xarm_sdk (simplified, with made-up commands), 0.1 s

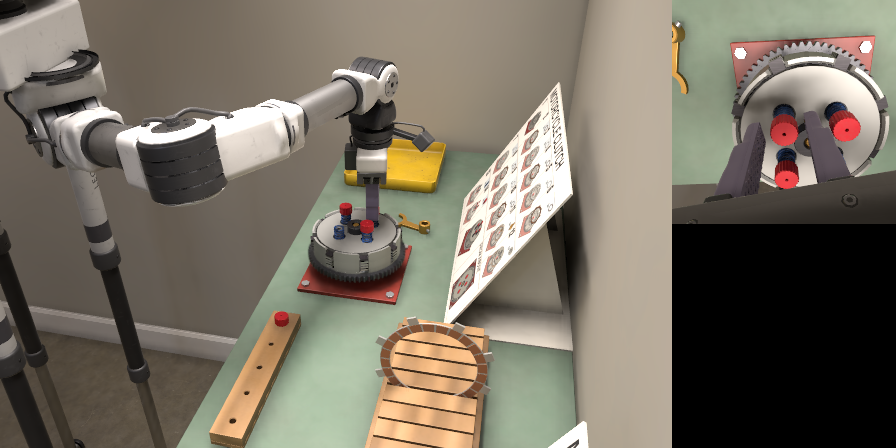R 697 132 118, 0 0 -100, 18 -98 0, 34. Base. Camera 895 -813 685, -23 82 -53, 97 25 -3
arm.set_servo_cartesian([696.7, 132.1, 118.0, 180.0, -0.1, 10.3])
arm.set_gripper_position(264)
base.move(0.0, 0.0, 0.0)

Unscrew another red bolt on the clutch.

arm.set_servo_cartesian([697.7, 132.3, 117.7, 179.9, -0.1, -18.9])
